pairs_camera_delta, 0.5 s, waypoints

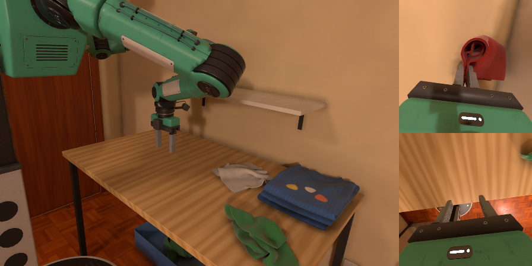R -129 52 1007, -3 95 32, 74 24 -63, 65. L 17 -487 1516, 77 17 61, -30 95 12, 9. Base. Camera 584, 4 -95 -32

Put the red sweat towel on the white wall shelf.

R: position x=+0 y=+0 z=+0 | L: position x=+13 y=+20 z=+22 rotation rx=-0.2 ry=+0.5 rz=+0.8 grip=-4 | base forward=+0 left=+0 turn_left=+0.0
